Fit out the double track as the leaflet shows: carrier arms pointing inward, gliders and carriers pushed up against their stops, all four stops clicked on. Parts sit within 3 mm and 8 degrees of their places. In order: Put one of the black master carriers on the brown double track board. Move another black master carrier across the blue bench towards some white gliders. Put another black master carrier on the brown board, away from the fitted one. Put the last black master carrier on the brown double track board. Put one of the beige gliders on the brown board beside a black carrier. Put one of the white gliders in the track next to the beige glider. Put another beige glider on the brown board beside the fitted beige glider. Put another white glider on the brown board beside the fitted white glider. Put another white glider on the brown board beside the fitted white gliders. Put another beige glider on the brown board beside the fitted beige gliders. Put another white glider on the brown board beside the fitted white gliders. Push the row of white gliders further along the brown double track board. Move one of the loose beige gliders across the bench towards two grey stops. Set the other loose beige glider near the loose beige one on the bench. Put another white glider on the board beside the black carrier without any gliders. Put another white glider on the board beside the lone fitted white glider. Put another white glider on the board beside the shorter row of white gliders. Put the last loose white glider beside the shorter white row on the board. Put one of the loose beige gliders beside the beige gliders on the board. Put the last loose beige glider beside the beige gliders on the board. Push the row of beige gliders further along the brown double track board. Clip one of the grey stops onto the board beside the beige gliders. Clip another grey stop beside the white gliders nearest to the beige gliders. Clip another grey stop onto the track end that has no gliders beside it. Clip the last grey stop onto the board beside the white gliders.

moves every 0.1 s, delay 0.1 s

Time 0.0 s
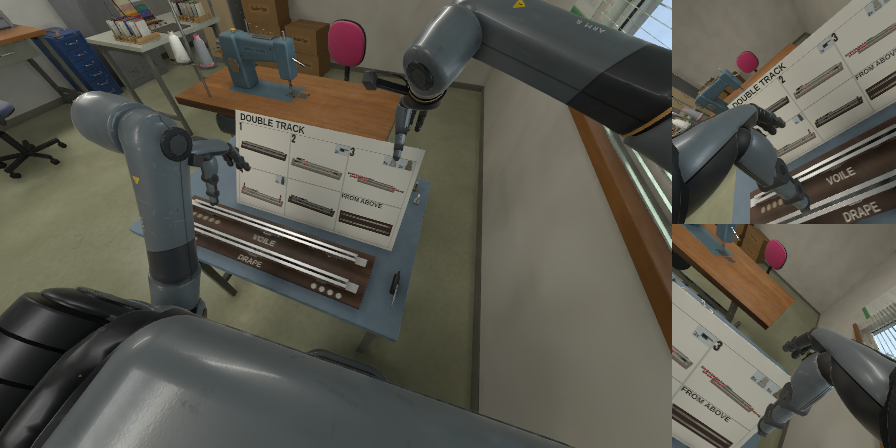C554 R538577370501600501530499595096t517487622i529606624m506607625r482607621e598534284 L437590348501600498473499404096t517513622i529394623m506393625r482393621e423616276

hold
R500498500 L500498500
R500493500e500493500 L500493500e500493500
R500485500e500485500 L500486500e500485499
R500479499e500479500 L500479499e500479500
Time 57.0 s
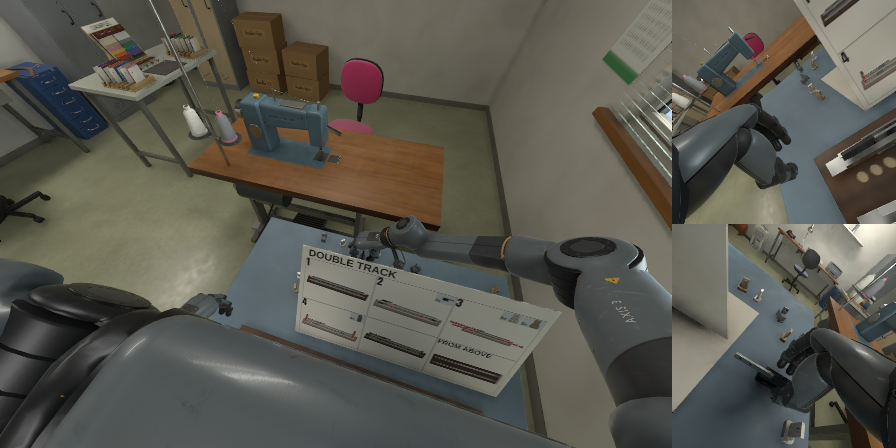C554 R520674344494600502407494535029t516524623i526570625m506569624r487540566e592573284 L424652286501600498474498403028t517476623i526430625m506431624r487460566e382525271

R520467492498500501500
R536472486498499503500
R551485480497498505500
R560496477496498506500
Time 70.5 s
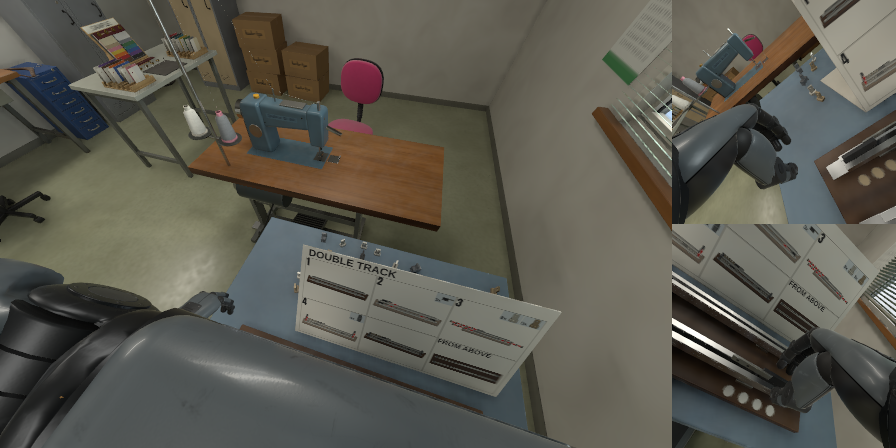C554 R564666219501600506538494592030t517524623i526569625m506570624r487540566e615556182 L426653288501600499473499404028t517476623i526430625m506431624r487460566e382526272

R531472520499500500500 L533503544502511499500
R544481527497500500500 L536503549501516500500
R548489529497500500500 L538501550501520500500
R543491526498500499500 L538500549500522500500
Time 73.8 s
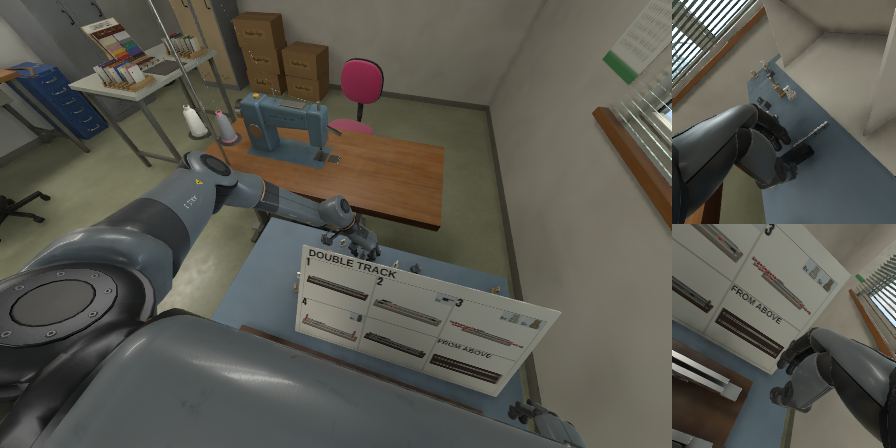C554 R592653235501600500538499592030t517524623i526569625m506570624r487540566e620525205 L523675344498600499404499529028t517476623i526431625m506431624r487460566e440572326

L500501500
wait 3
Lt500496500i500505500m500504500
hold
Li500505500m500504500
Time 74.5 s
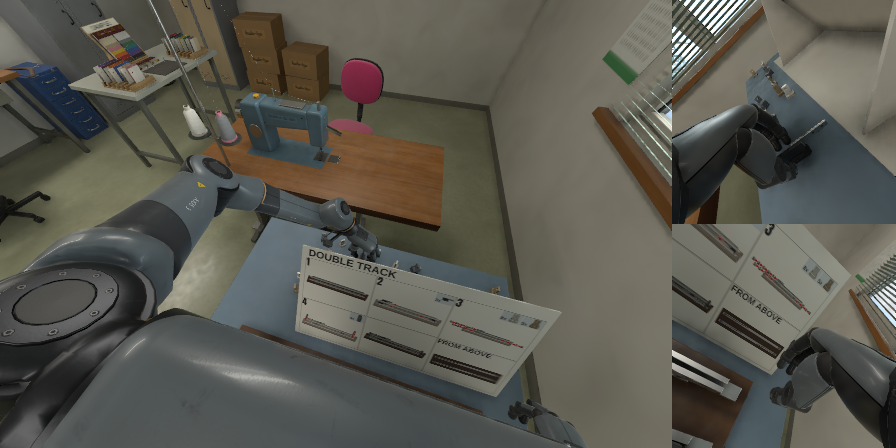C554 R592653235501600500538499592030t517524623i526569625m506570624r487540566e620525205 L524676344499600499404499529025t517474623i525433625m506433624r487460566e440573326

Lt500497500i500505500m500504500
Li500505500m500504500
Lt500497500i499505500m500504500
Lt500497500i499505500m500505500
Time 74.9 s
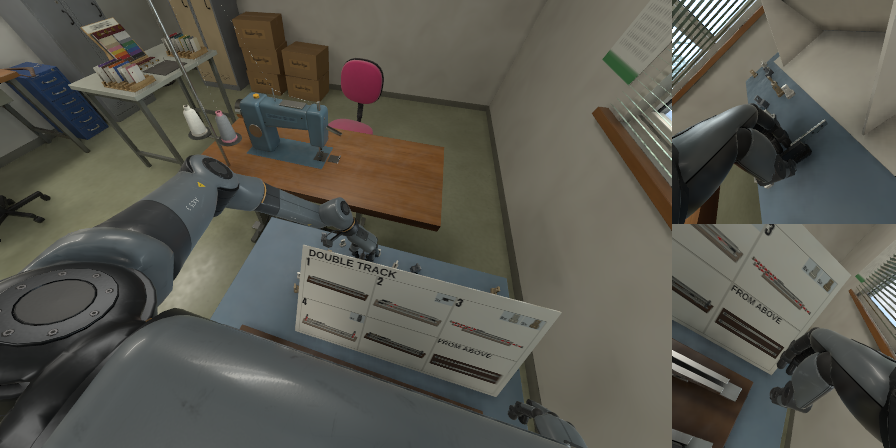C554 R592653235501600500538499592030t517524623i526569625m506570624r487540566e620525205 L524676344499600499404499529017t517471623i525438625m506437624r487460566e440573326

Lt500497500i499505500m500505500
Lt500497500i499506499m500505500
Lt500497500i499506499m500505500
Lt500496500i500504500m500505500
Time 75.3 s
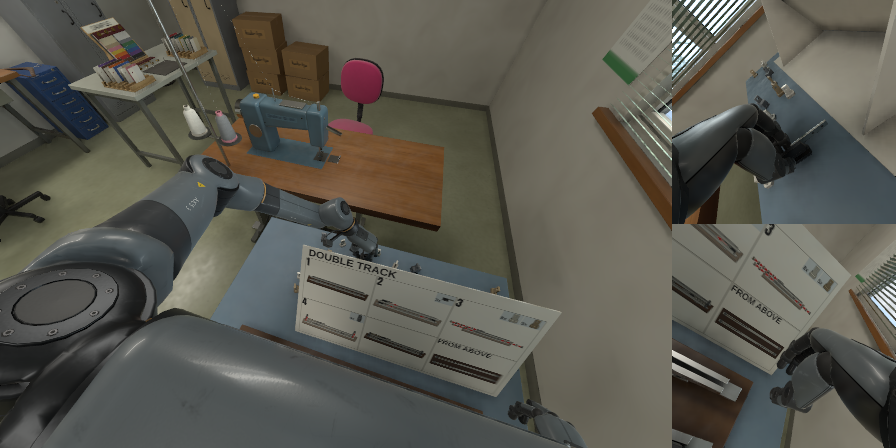C554 R592653235501600500538499592030t517524623i526569625m506570624r487540566e620525205 L524676344499600499404499529007t517468623i524444625m506443624r487460566e440573326

Lm500505500
L499494500t500497499i500501499m500501499
L499484500t501490496i500504497m500503497r500500498
L499469501t502483494i499508496m500506496r500500497
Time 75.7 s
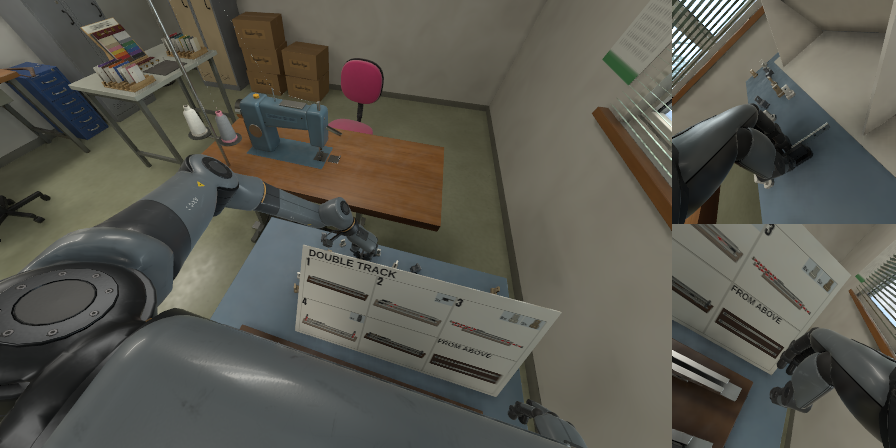C554 R592653235501600500538499592030t517524623i526569625m506570624r487540566e620525205 L523675344498600499404499529003t517466624i524447625m506447625r487460566e440573326

L498453501
L485452506500498501500i499509497m500507497r500500497
L462466511501494503500r500500497
L443482513501491503500
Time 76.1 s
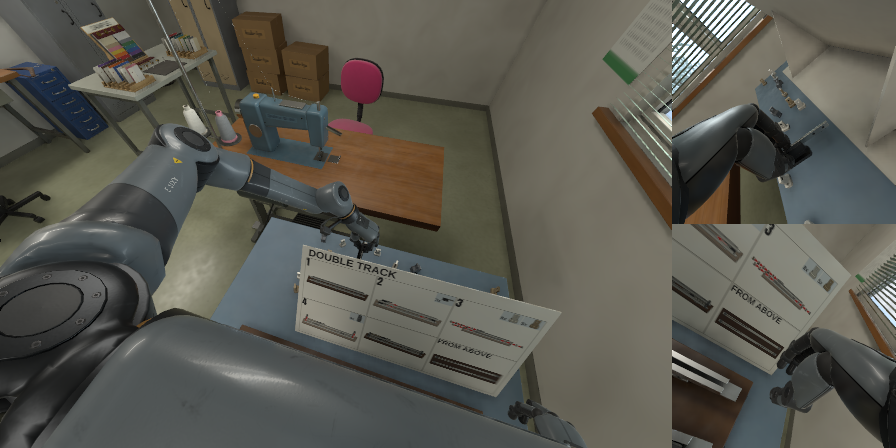C554 R592653235501600500538499592030t517524623i526569625m506570624r487540566e620525205 L521659345498600500404498528001t517464623i524447624m506447624r487459563e434559329

L434493511500489503500r500500497
L432498504500485503500
L434500492500480503500
L438500478499476502500i499509496r500499498
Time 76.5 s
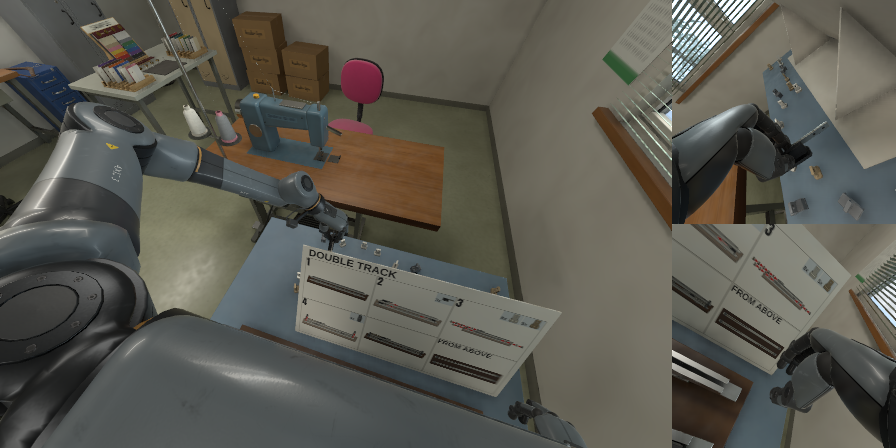C554 R593653235501600500538499592030t517524623i526569625m506570624r487540566e620525205 L494654350494600501401494511001t517464623i524447624m506447624r487459559e415549322

L443499467499472501500
L447499460500470500500
L450498456500469499500r500499499
L456499456500471499500
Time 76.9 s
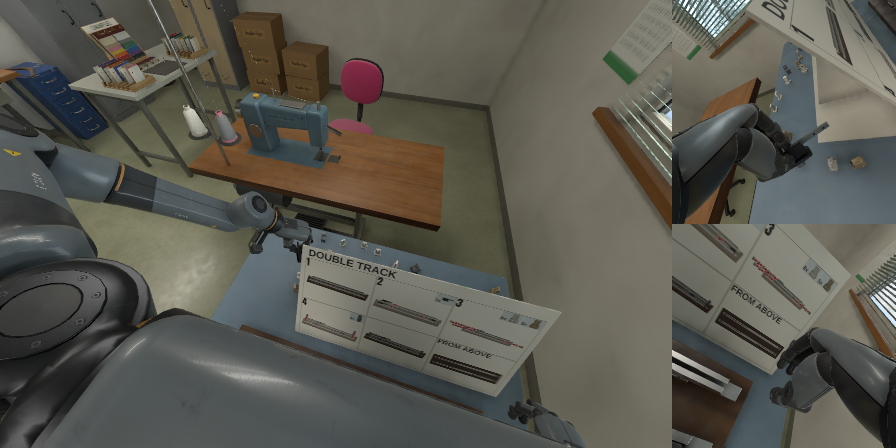C554 R592653235501600500538499592030t517524623i526569625m506570624r487540566e620525205 L468653337493600498405492470000t517464623i524447624m506447624r487458558e394541305

L461499458500474499500
L465499460500476499500
L463500454500476499500
L463500448501476499500
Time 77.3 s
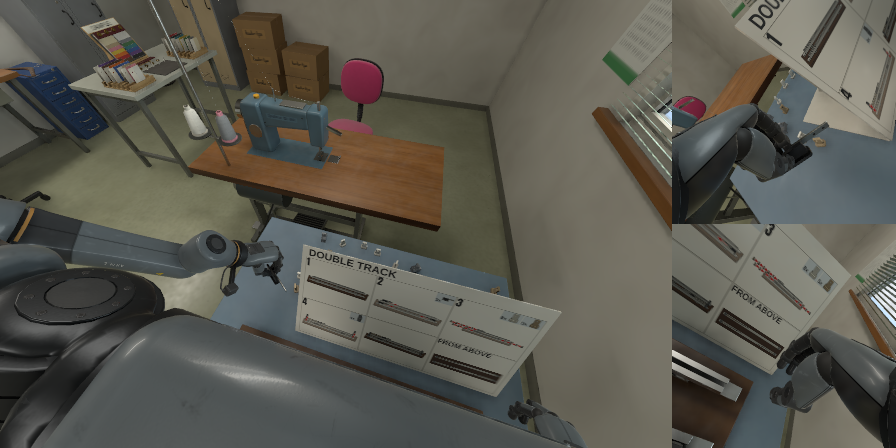C554 R593653236501600500538499592030t517524623i526569625m506570624r487540566e620525205 L451652319496600496425494435000t517464623i524447624m506447624r486458557e382536283

L464500445502477499500
L466501443502479499500
L469503440502483500500
L471506438502486500500
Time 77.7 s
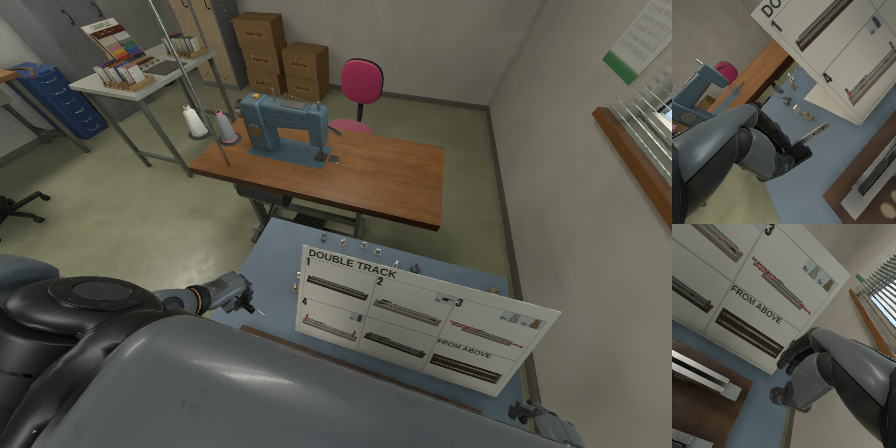C554 R593653236501600500538499592030t517524623i526569625m506570624r487540566e620525205 L435652296499600498451498413000t517464623i524447624m506447624r486458557e381527273

L472509438503488500500
L474512441503490501500
L481521453502493501500
L491531470501496501500e493549503
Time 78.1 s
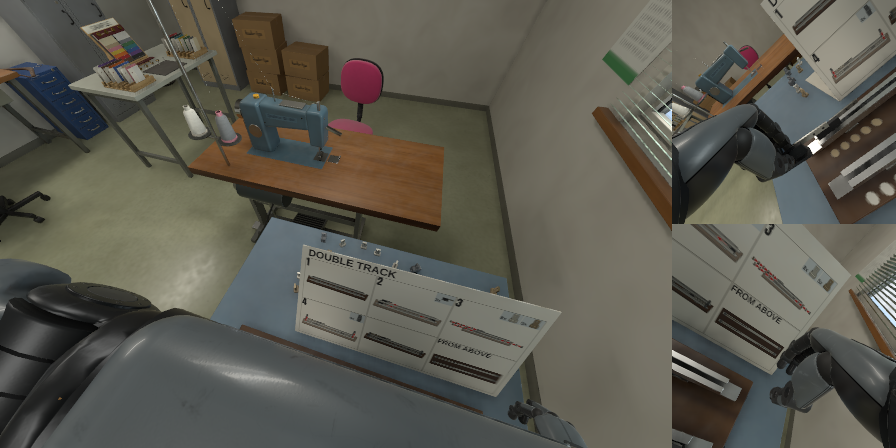C554 R592653236501600500538499592030t517524623i526569625m506570624r487540566e620525205 L423655270499600503468503405000t517464623i524447624m506447624r486458557e379534273

L498530486500498501500e496539501
L501523495
L502513499
hold
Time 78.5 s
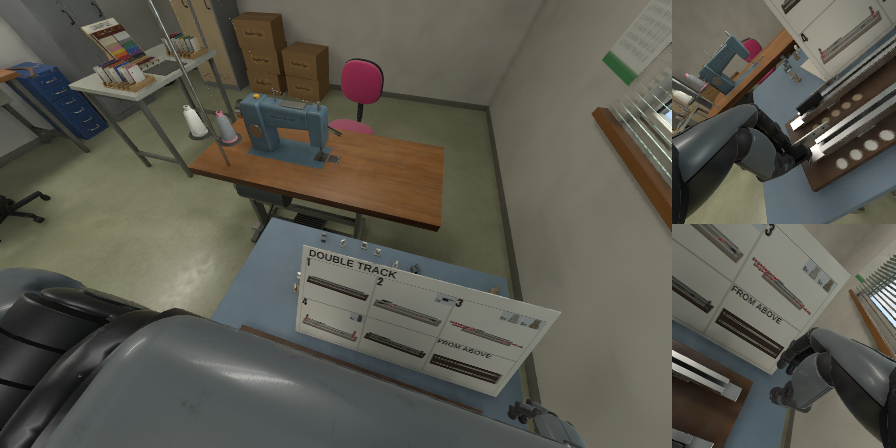C554 R593653235501600500538499592030t517524623i526569625m506570624r487540566e620526205 L421668261499600505472504404000t517464623i524447624m506447624r486458557e378553274

hold
hold
hold
L501501500
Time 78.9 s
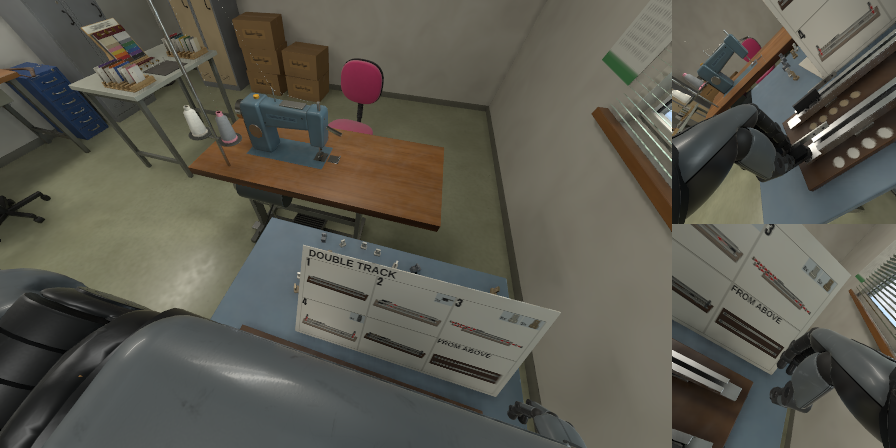C554 R593653236501600500538499592030t517524623i526569625m506570624r487540566e620526205 L421668261498600504472504404000t517464623i524447624m506447624r486458557e378553274

L502502500499500499500
L504502499
L505502499
L505502499500500499500
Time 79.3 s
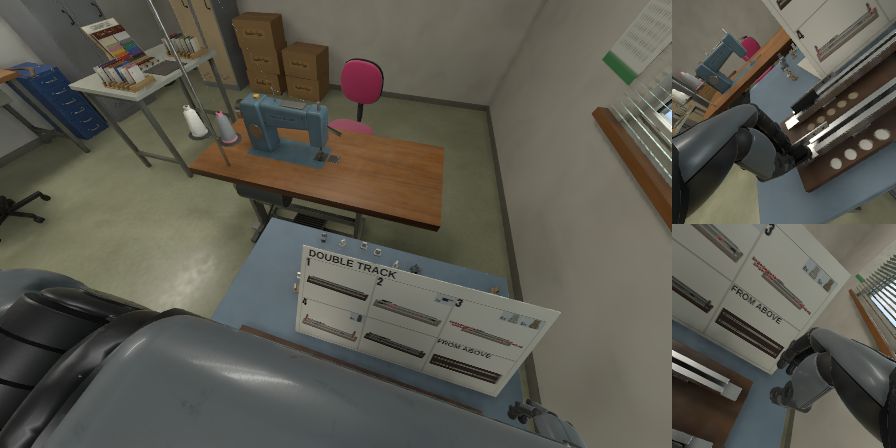C554 R592653235501600500538499592030t517524623i526569625m506570624r487540566e620526205 L422669261499600503472503404000t517464623i524447624m506447624r486458557e378554274

L505501499
L506500498
L506500498
L505500498
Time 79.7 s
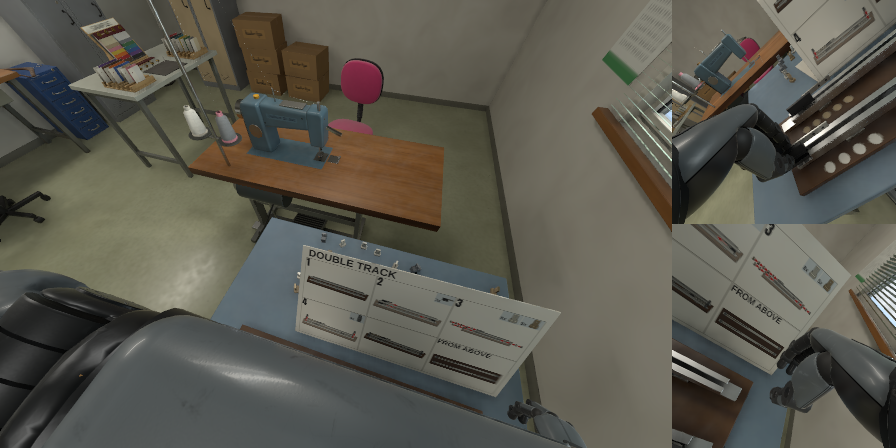C554 R593653235501600500538499592030t517524623i526569625m506570624r487540566e620526205 L425669260500600503472503404000t517464623i524447624m506447624r486458557e378556274

L503500499500500499500
hold
hold
L506500498499499500500
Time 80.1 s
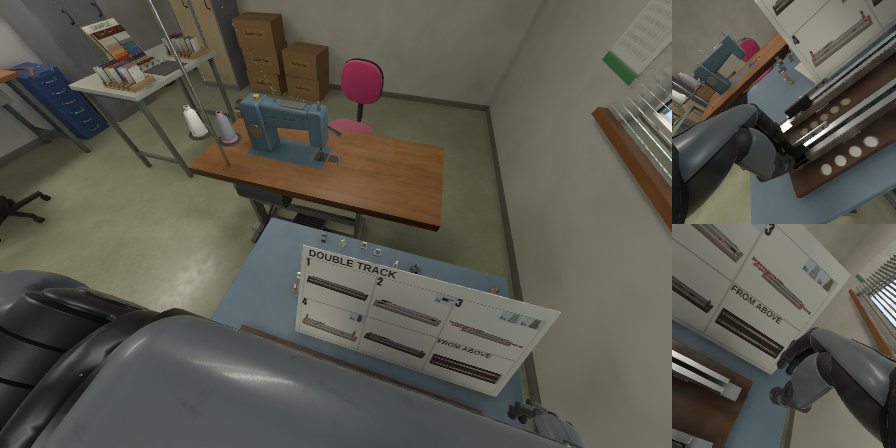C554 R593653236501600500538499592030t517524623i526569625m506570624r487540566e620526205 L426669260501600503472503404000t517464623i524447624m506447624r486458557e378556274

L513499496499499499500
L517499495
L518500494500500499500
L518500494
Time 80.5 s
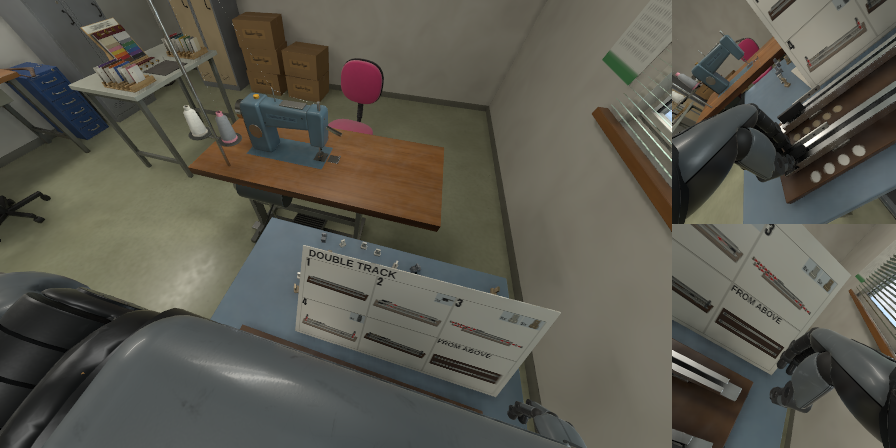C554 R592653235501600500538499592030t517524623i526569625m506570624r487540566e620526205 L431669258502600503473503404000t517464623i524447624m506447624r486458557e378559274

L518500494
L515500495
L510500497499500499500
L505499498
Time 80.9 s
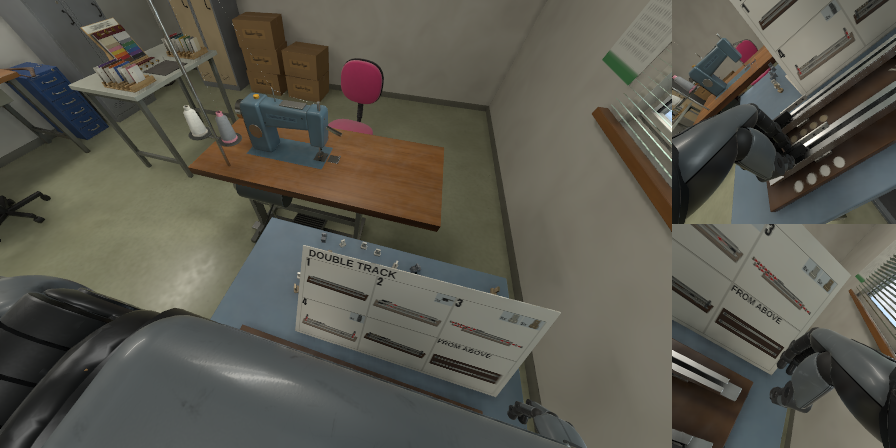C554 R592653236501600500538499592030t517524623i526569625m506570624r487540566e620526205 L438669256503600502473503404000t517464623i524447624m506447624r486458557e379565273

Li499510496m500506497
L500500500
hold
Lt501489496i499508497m500504498
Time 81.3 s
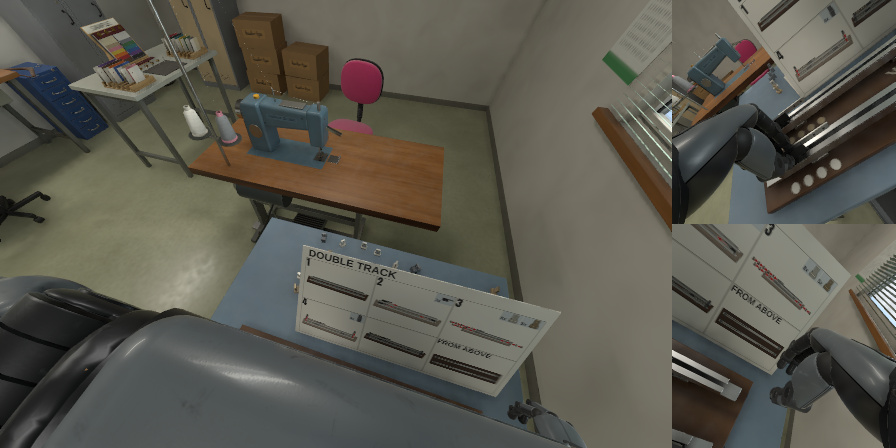C554 R593653235501600500538499592030t517524623i526569625m506570624r487540566e620526205 L439669256503600502473503404000t517464623i524447624m506447624r486458557e379566273

Lt500496499i500503499m500501499
Lt500501500i500499500m500499500
Lt500501500m500499500
Lt500502500i500498500m500498500
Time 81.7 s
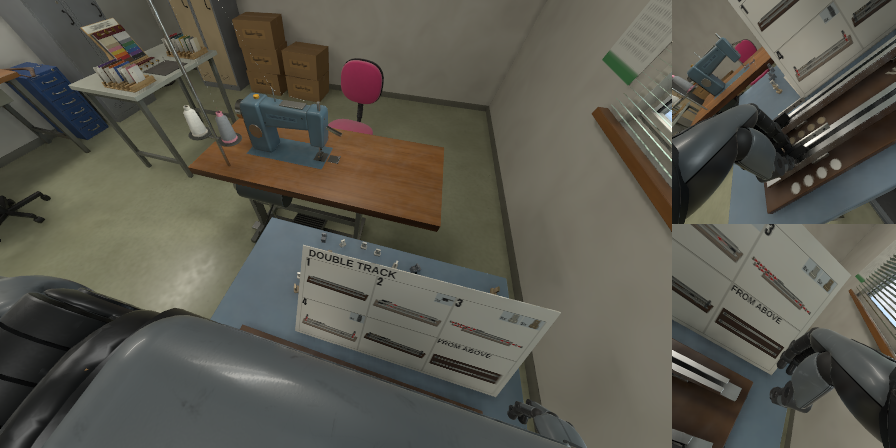C554 R593653235501600500538499592030t517524623i526569625m506570624r487540566e620526205 L439669256503600502473502404003t517466623i524446625m506446624r486458557e379565273

Lt500502500i500498500m500498500
Lt500506500i501493500m500493500r500501501
Lt500511500i501486500m500487500r500501505
Lt500509500m500488500r500502506
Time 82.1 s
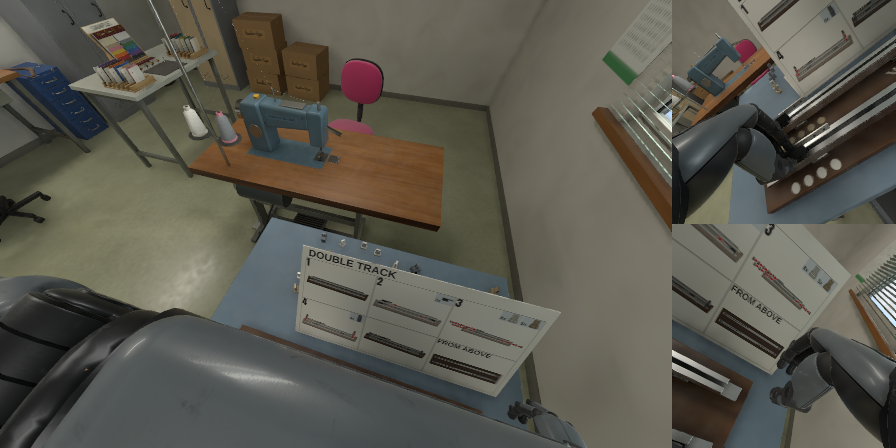C554 R592653236501600500538499592030t517524623i526569625m506570624r487540566e620526205 L439669256503600502473502404016t516472623i525439624m506438624r487459558e379565273

Lt500504500r500502506
Li500497500r500501505
hold
L500498500i500499500
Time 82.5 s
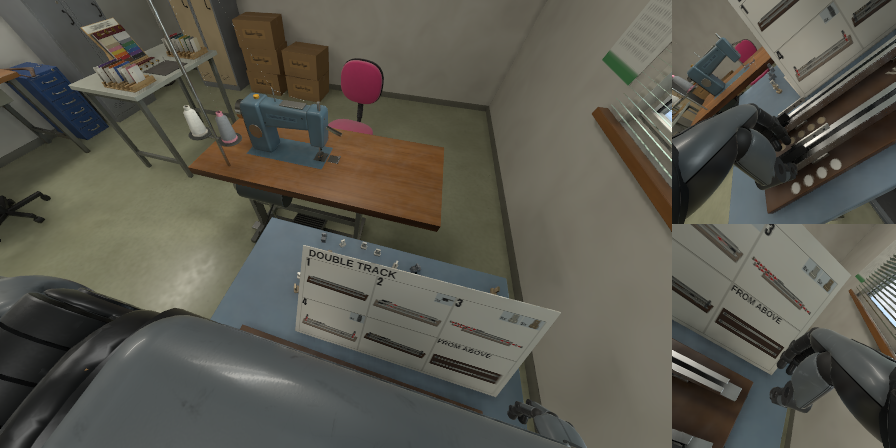C554 R592653236501600500538499592030t517524623i526569625m506570624r487540566e620526205 L439669256503600502473502404028t516476623i526431624m506431624r487460565e379565273

L500489500r500500501
L501479503500501501500e498483505
L501472518500505502500e497463508
L501470536501510502500
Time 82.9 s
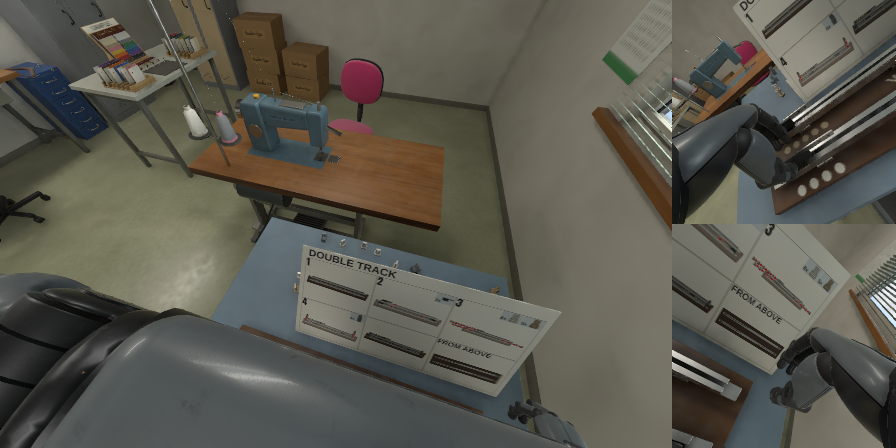C554 R593653236501600500538499592030t517524623i526569625m506570624r487540566e620525205 L439662257503600501471502404029t516476623i526430624m506431624r487460566e378561274

L501476552501515503500
L502485562500518504500
L502489566500519503500
L501489567500520503500
